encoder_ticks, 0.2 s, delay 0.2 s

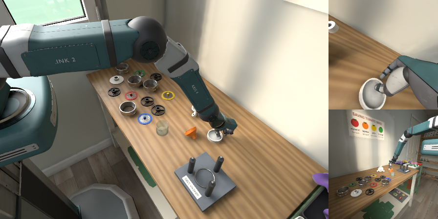R joints 9 82 68 -8 8, 720 -84 19, 2 8 -100, 96 -27 0, 9, tips 16 30 124, 16 64 126, 7 43 69. Torso joints 823. Camera 259 -436 718, 30 62 -72, 90 -43 0
2150,2984,2824,1960,2141,9,16,30,124,16,64,126,7,43,69,823

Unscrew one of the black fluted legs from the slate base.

2150,2967,2841,1959,2141,8,15,30,124,16,63,125,7,43,74,824
